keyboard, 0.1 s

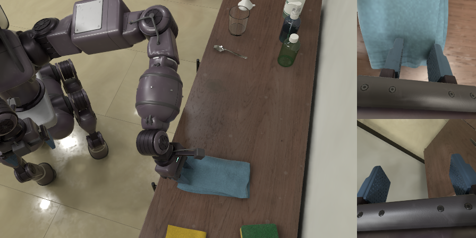R -438 735 359, 0 100 0, 89 0 46, 94. L -24 868 335, 46 87 -16, -34 0 -94, 39. Camera 1691, -4 85 52, 100 5 0

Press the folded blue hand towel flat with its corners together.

L> r8 s1 x1
